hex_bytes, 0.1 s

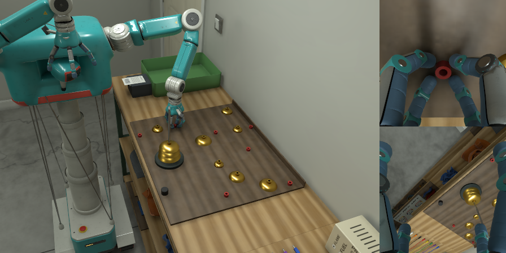R -381 545 1066, 0 100 0, 94 0 34, 126, tips 0 -73 123, 72 0 123, 0 72 123, -72 0 123. L -39 975 1328, 0 100 0, -41 0 -91, 26, tips 0 19 123, 20 0 123, 0 -20 123, -19 0 123. Base. Camera 998, 2 60 80, 100 -3 0

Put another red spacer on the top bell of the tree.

8008008008008008000008008008008008008008008008008008008007FE806805800800800DF98007EF8007EF800800800816800813800801800800800
